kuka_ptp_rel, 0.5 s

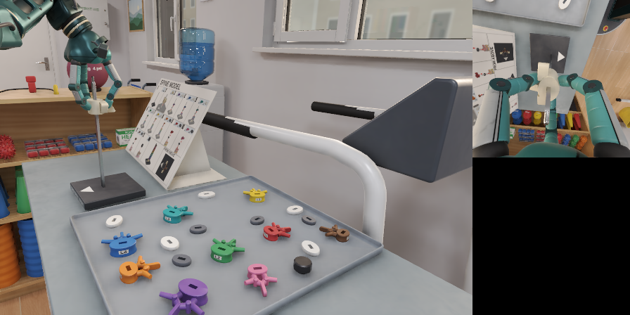R joints -55 43 72 -40 -101 -116, 440 391 1101, 1 0 -100, -93 38 -1, 37, tips 0 -30 151, 18 10 152, -26 15 152. Torso joints 843. Base. Camera 272 -439 1231, 55 77 -31, 82 -57 4

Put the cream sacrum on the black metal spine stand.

PTP_REL {A1 -0.07, A2 -0.62, A3 -1.50, A4 0.21, A5 1.57, A6 1.43}
GRIP(22.1)
SET_index({index_x -0.4, index_y -0.9, index_z 0.4})
SET_middle({middle_x 0.0, middle_y -0.5, middle_z 0.0})
